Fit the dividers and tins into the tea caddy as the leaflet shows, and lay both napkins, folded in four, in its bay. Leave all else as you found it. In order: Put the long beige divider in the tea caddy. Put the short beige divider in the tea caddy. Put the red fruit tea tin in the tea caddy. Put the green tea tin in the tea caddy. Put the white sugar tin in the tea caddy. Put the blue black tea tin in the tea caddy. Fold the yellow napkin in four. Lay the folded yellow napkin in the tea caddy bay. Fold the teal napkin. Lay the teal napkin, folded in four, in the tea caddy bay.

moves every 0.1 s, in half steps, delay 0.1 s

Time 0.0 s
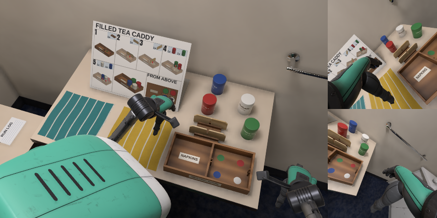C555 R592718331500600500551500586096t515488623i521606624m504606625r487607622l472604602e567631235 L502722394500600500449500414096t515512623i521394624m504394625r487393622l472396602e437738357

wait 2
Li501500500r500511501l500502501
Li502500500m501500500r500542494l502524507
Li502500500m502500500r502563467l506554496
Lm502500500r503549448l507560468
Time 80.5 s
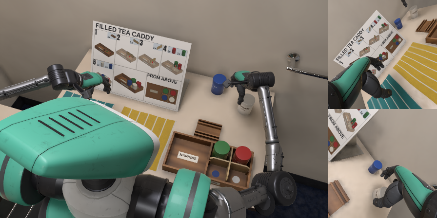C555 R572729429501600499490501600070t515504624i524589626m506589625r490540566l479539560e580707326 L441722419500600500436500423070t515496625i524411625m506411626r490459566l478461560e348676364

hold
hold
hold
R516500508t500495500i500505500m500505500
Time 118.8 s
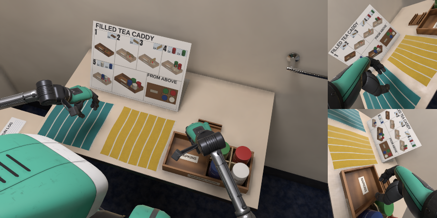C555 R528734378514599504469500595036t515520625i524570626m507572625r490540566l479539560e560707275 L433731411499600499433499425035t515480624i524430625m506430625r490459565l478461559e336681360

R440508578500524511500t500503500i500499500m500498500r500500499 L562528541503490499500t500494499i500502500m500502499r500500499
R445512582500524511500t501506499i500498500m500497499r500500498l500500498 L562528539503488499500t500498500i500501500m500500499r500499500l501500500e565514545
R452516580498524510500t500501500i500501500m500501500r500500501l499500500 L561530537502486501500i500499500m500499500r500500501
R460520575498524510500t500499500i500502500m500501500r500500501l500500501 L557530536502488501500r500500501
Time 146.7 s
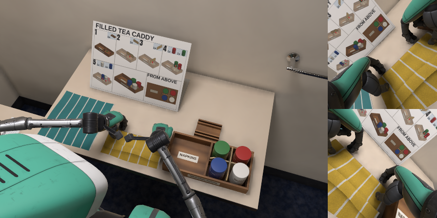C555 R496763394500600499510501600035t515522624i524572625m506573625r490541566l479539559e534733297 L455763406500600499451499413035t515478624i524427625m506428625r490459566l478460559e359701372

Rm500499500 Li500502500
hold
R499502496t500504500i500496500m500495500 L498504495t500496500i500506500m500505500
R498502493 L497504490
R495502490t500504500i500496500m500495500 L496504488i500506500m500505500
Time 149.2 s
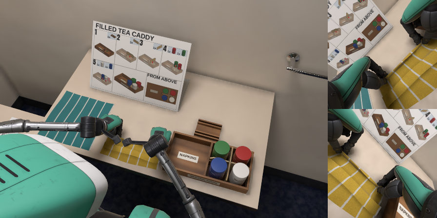C555 R494763389500600499510501600000t515537625i524549625m506548626r490541562l479540556e535734294 L454763401500600498451498413000t514463625i525451625m506450626r490459560l479460554e358701371

R499492496500500500500l500500498 L499492497500498500500r500499497l500499498
R498482495r500500497l500500498 L499480496503498499500l500500498
R496470492503500499500l500501498 L500468494i497507498r500499498l500499498
R496462488r500501497l500501498 L498462489l500499499
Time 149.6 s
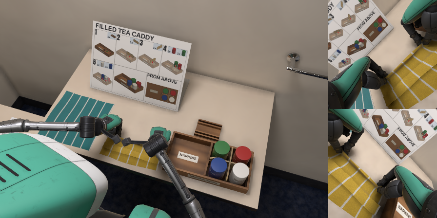C555 R493760388500600499510501600000t515537625i524549625m506548626r490541559l479540553e535733294 L454760401500600499452500413000t514463625i525451625m506451626r490459557l479459551e357700371

R495462483l500501498 L495462483r500499499
R494464481 L492462480
R490464475r499501499l500501499 L492462476r499499499
R488466468 L490464469
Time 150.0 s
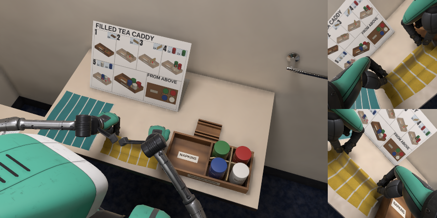C555 R493753385500600500510500600000t515537625i524549625m506548626r490541557l479541552e536733294 L453752397500600500452500412000t514462625i525450626m506450626r490458556l478458551e355698371

R488470464r500501499 L488472464
R490476462r500501499 L488480464
R489480464 L488484464
R491484467 L487486466e488490498
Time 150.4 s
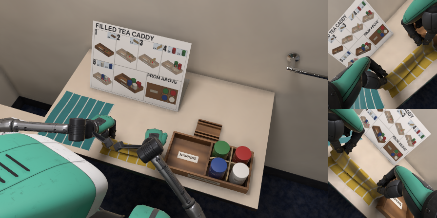C555 R490747377500600500510500600000t515537625i524549625m506548626r490543556l478542551e537732293 L451747390500600500452500412000t514462625i525450626m506450626r490457556l478458551e352697370

R491488471 L489490471
R495494479 L493494478
R498498489
L499500497
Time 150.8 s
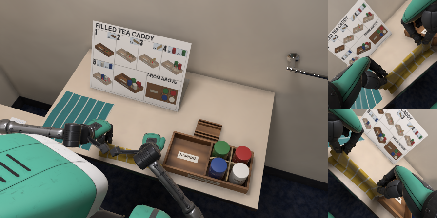C555 R488745372500600500510500600000t515537625i524549625m506548626r490543556l478542551e538733290 L449745384500600500452500413000t514462625i525450626m506450626r490457556l478458551e350695369

R500500500
hold
hold
R501494498504500499500 L501494498505500498500
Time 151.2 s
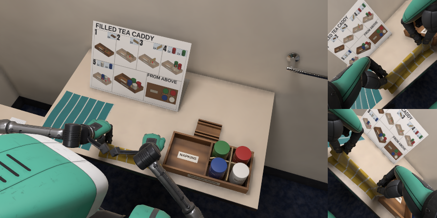C555 R488745372500600499510501600000t515537625i524549625m506548626r490543556l478542551e538733290 L449745384500600499452499412000t514462625i525450626m506450626r490457556l478458551e350695369

R499490497510500497500 L501488498510500497500
R499486497515500495500 L499486497514500497500
R499484497517500495500 L498484499517500495500
R498482499519500494500 L500482500519500494500
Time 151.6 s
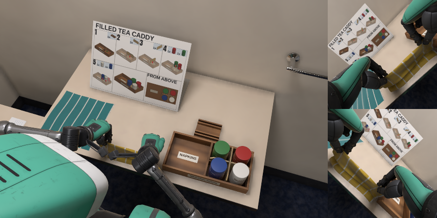C555 R488742372503600509510491599000t515537625i524549625m506548626r490543556l478542551e539732288 L449742384503600509452509413000t514462625i525450626m506450626r490457556l478458551e349696369

R500484500522498493500 L503482499521500495500
R500484500522498493500 L503484499522500493500
R499486502519500494500 L503484499522500493500
R499492502512502496500 L502490501517500495500
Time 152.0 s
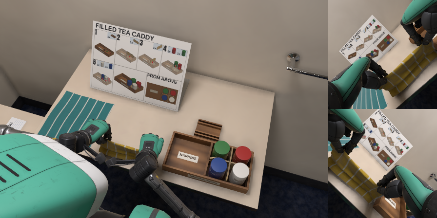C555 R488739373507597522508477597000t515537625i524549625m506548626r490543556l478542551e541732285 L449739385507597522453523415000t514462625i525450626m506450626r490457556l478458551e349696368

L501496503
L499500502503500499500
hold
hold
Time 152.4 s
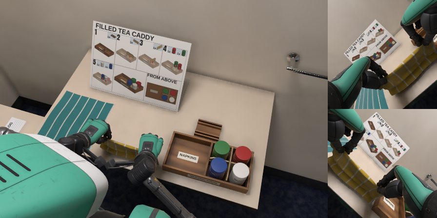C555 R488738373508596526509474596000t515537625i524549625m506548626r490543556l478542551e541732284 L449738385509596528453529417000t514462625i525450626m506450626r490457556l478458551e349697368

hold
hold
hold
hold
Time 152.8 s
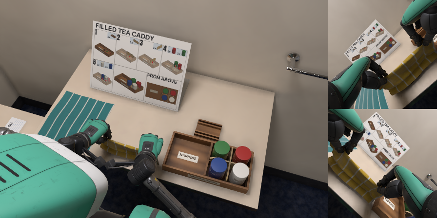C555 R488738373508596526509474596000t515537625i524549625m506548626r490543556l478542551e541732284 L449738385509596528453529417000t514462625i525450626m506450626r490457556l478458551e349697368

hold
hold
hold
R502502511497500501500 L505502510497500501500
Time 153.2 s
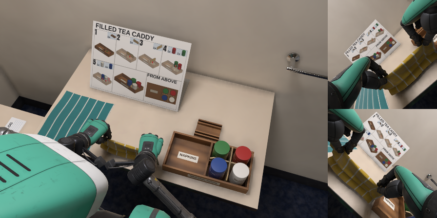C555 R488738373508596526509474596000t515537625i524549625m506548626r490543556l478542551e541732284 L449738385509596528453529417000t514462625i525450626m506450626r490457556l478458551e349697368

R504504523495498502500 L508506520492502504500
R508506531490498503500e499494525 L511510529488502504500
R510506531488500504500 L512512532486500503500
R511508534487500506500 L514514533486500503500
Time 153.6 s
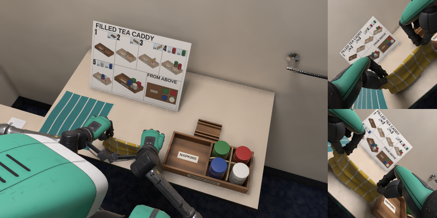C555 R490739378507598521508479597000t515537625i524549625m506548626r490543556l478542551e540732287 L451740390507597522452522415000t514462625i525450626m506450626r490457556l478458551e350697368

R509512533487500506500 L514516533483500505500
R509514533485500505500 L512514532483502507500e518490515
R510516531481500506500 L509514533483500507500
R513518530481500506500 L507516532481500506500
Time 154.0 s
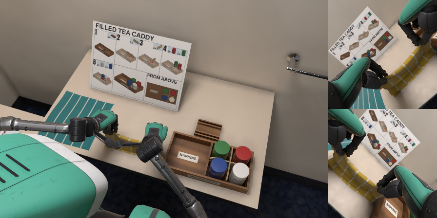C555 R492743385502600508509492599000t515537625i524548625m506548626r490543556l478542551e538731296 L454744397502600508451508413000t514462625i525450626m506450626r490457556l478458551e354695372

R513520530481500506500 L508518531481500506500
R511522529481500506500 L511522529481500506500
R508524531481500506500 L511524529481500506500
R508526531483500507500 L510526531481500506500
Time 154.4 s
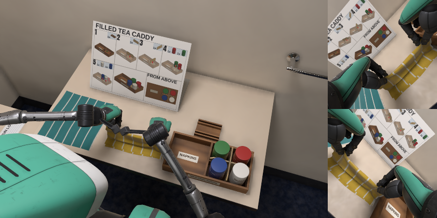C555 R494748391498600493509507599000t515537625i524548625m506548626r490543556l478542551e535731303 L456749403497600493451493413000t514462625i525450626m506450626r490457556l478458551e359695374

R508526531483500507500 L509526533482500504500
R511528529483500505500 L510528531482500504500
R509528527483500505500 L508528526483500505500
R506530524485500505500 L504528523485500505500
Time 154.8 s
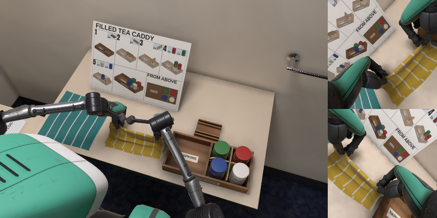C555 R496753396494598481509519598000t515537625i524548625m506548626r490543556l478542551e533730308 L457754408494598481451480415000t514462625i525450626m506450626r490457556l478458551e364697376

R505528521488500504500 L503526520488500504500
R505524517489500502500 L505522517489500502500
R504518512490500503500 L504518512490500503500
R502510507 L502510507
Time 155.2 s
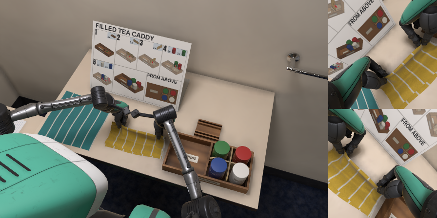C555 R497759400491595472508529595000t515537625i524548625m506548626r490543556l478542551e530728314 L458759412491595471452471418000t514462625i525450626m506450626r490457556l478458551e369698377

hold
hold
hold
hold
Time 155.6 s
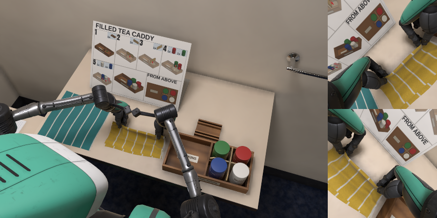C555 R497760401490595471508530595000t515537625i524548625m506548626r490543556l478542551e529728315 L458760413490595470452470418000t514462625i525450626m506450626r490457556l478458551e371699377

hold
R500498500503500499500t501513496i498496499m500495497r500500501 L500498500503500499500t502487496i498506498m500504497r500500501
R499498502505500498500t501504498i500505501m500505499r500498503l500500502 L500498500505500498500t501496498i499497500m500496499r500500503l501502502
R499498502508500496500t500494499i500514501m500514499r500498505l501497505 L501498503508500496500t501507499i499488500m500487499r500502508l500501504e494494500
R499498502510500497500t500489499i501515500m499515499r500498508l501497506 L501498504510500497500t501511500i500485501m500485500r500501506l500501505
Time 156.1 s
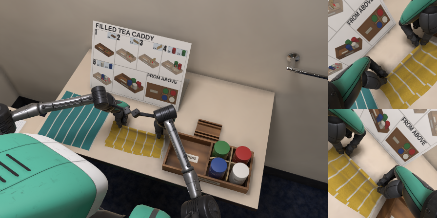C555 R497760401492596473508527596000t515539625i524552626m507551625r490541558l478542552e529728314 L458760413492596473451472417000t514461625i524449626m506447625r490458558l479459552e370699377

R502498505511500498500i500513500m500513500l501498505 L502498507511498498500t500512500i500486500l500501504
R504500508512500496500i500506499r500500504l500500504 L502500507512500496500t500506500i500493499r500500502l500500502
R504502512514500497500l500500502 L503502510514500497500r500500502l500500502
R503502514514500497500r500500501 L502504513514500497500
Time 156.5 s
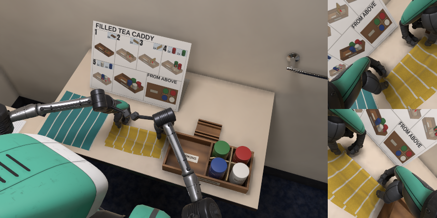C555 R497760403494598483508518598024t515527624i524566625m506567625r490540565l479539559e530729311 L459760415494598483451482415024t515473624i524434625m506434626r490459564l478460557e368698377

R505502517515500495500 L505502517515500495500r500501501
R506500519515500495500 L507502517515500495500r500501501l501500501
R507500522514500497500 L506500519514500497500
R507500522514500497500 L508500520514500497500
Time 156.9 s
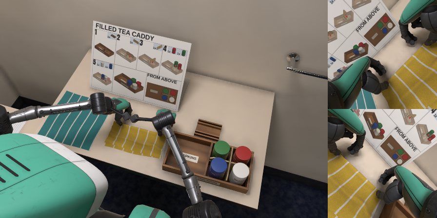C555 R499760407497600492509508599025t515527624i524566625m506567625r490540566l479539559e530730310 L460761419497600492451491413024t515473624i524434625m506434626r490460566l479460559e368699376

R506500519514500497500 L508500520513500494500l500501501
R503498516512500496500 L507498517512500496500
R502488511512500496500 L503488514512500496500
R501478509510500497500 L502480511510500497500
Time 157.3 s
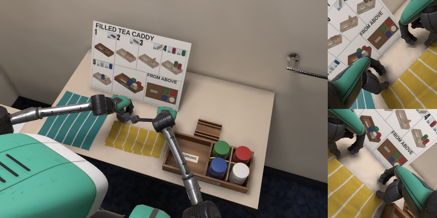C555 R500759412500600502509498600025t515527624i524566625m506567625r490540566l479539559e530730310 L462760424500600502450502413024t515473624i524434625m506434626r490460566l479461560e368700376

R504474506508500496500 L501476509508500496500
R505476504507500498500 L501476504507500498500
R502486501 L501486503
L499494502
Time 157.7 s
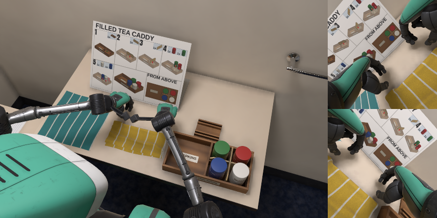C555 R501755413502600507509493599025t515527624i524566625m506567625r490540566l479539559e531730310 L462756425502600507450507413024t515473624i524434625m506434626r490460566l479461560e367699376

hold
hold
R497496497500494500500t500497500i500504500m500504500 L489492500t500502500i500497500m500497500
R493492495498488499500t500491500i500510500m500509500 L478484503t500505500i500495500m500495500e481484500
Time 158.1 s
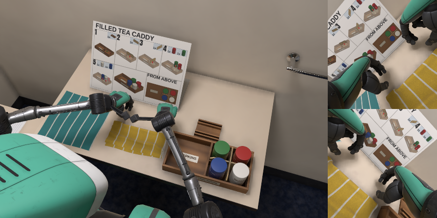C555 R500755413501600507507493599026t515526624i524567625m506568625r490540566l479539559e531730309 L461755425502600506451506413025t515473624i524433625m506433626r490460566l479461560e366699376

R490490492498482499500t500491500m500509500 L471480504498500499500
R488490491498478499500 L464478504
R487490489498476499500 L461478503
R485490488496474501500 L456476505
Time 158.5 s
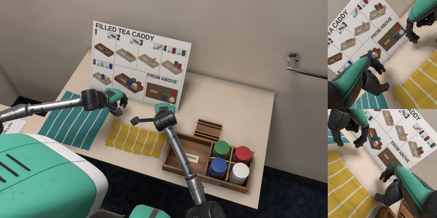C555 R498753411501600506494494600043t515518624i524576625m506576625r490540566l479539559e533729309 L455751426502600506451506413034t515478624i524429625m506429626r490460566l479461560e362696375

R483492488496472501500 L451476506497498501500
R481494489496470501500 L447476504
R479494488497468501500e513486505 L446480504497500501500
R478494486497466501500 L440484506
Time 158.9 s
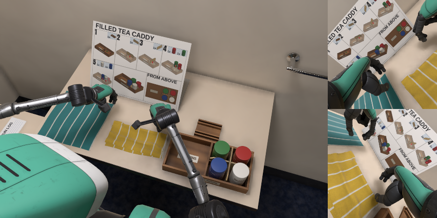C555 R494752408500600503473497596044t515517624i524576625m506577625r490540566l479539559e535727310 L444746427501600505451505413034t515478624i524429625m506429626r490460566l479461560e353693372

R478496484496466499500 L439488504498500499500
R478498484496466499500 L440490502
R479498486496466501500 L438494501497498501500
R481496489497464501500 L435496502
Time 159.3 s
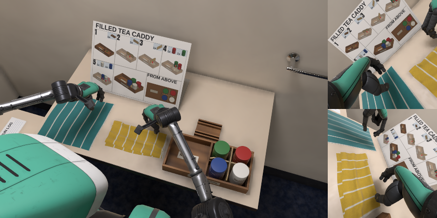C555 R489751405501600500447500585044t515517624i524576625m506577625r490540566l479539559e537724311 L430744428501600503452504413034t515478624i524429625m506429626r490460566l479461560e342689365

R479500488499464502500 L435500502497498501500
R476504485500466500500 L435500504
R476506485500466500500 L435500502
R475508487500466500500 L438500501497498501500
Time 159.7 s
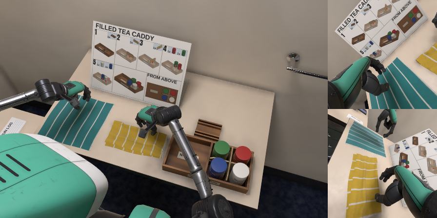C555 R485751402501600500429500571044t515517624i524576625m506577625r490540566l479539559e537723313 L418744428501600503453503412034t515478624i524429625m506429626r490460566l479461560e336687360

R475510487500468500500 L441502500
R476510489500470500500 L442506500
R476510489499470502500 L444506501498500499500
R476510489499472502500 L447506500498498499500
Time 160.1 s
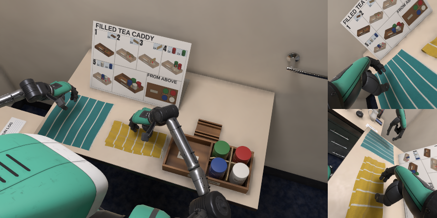C555 R479754400500600501413500550044t515517624i524576625m506577625r490540566l479539559e535723316 L403745428500600501453501412034t515478624i524429625m506429626r490460566l479461560e328683351

R480512491498476499500 L453506502497498501500
R484510492500478500500 L460506500
R486508493500480500500 L463504502
R489508494500484500500 L466504500
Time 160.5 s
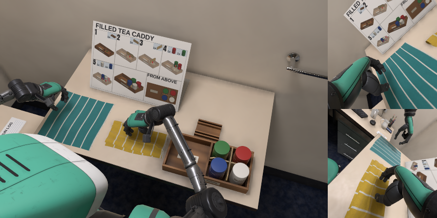C555 R476756398500600500407500536044t515517624i524576625m506577625r490540566l479539559e533723317 L395746429500600500454500411034t515478624i524429625m506429626r490460566l479461560e326682348

R493504495 L478502501
hold
R500500500500500500500
hold
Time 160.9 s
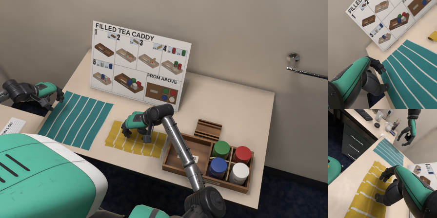C555 R474757397500600500405500531044t515517624i524576625m506577625r490540566l479539559e532723318 L391746429500600500454500411034t515478624i524429625m506429626r490460566l479461560e325681345

hold
hold
R500504500
R502510501500498500500
R502516501
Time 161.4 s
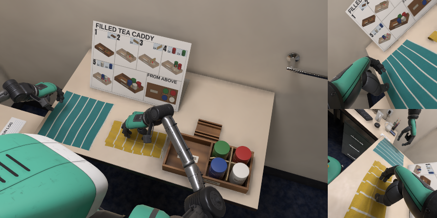C555 R474757397500600500405500531044t515517624i524576625m506577625r490540566l479539559e532723318 L392746429500600500454500411034t515478624i524429625m506429626r490460566l479461560e325681345

R501518503
R501518503
R500514500
R500508500
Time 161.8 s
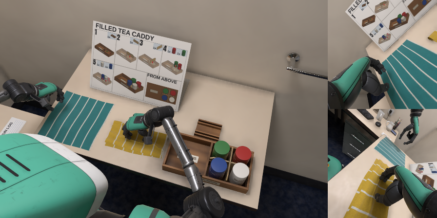C555 R475761398500600500405500530044t515517624i524576625m506577625r490540566l479539559e531724318 L392746429500600500454500411034t515478624i524429625m506429626r490460566l479461560e325681346

hold
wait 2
R500500500
R500502500
R501506498
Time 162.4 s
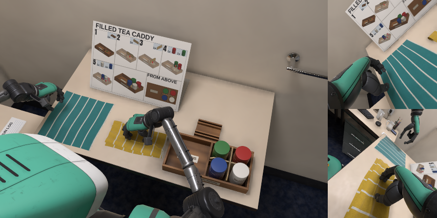C555 R475762398500600500405500530044t515517624i524576625m506577625r490540566l479539559e531724318 L392746429500600500454500411034t515478624i524429625m506429626r490460566l479461560e325681346

R501506498
R500506500
R500504500
R500506500
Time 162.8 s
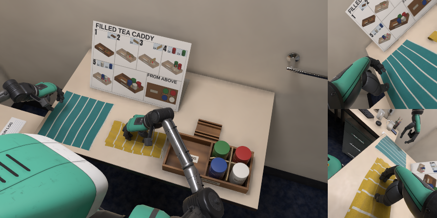C555 R475763398500600500405500530044t515517624i524576625m506576625r490540566l479539559e531724318 L392746429500600500454500411034t515478624i524429625m506429626r490460566l479461560e325681346

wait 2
Ri499501501
Rt499500501 L500500500
Rm500500501
hold
Rt500506500i500494500m500495500
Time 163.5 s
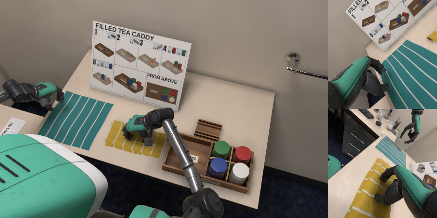C555 R475763398500600501405500530044t515517625i523576626m506576626r490540566l479539559e531724318 L392746428500600500454500411034t515478624i524429625m506429626r490460566l479461560e325681345

Rm500494500
Rt500506500i500494500
Rt500506500i500494500m500495500
R501506498t500506500i500494500m500495500
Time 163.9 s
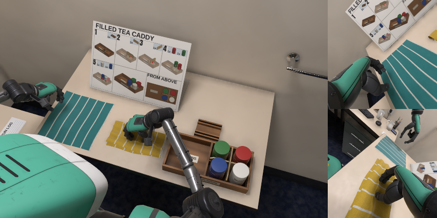C555 R475763398500600501405500530033t515522625i523570626m506570625r490540566l479539559e531724318 L392746429500600500454500411034t515478624i524429625m506429626r490460566l479461560e325681345

Rt500506500i500494500m500495500
Rt500506500i500494500m500495500
Rt500506500i500494500m500495500
R500504500t500506500i500494500m500494500
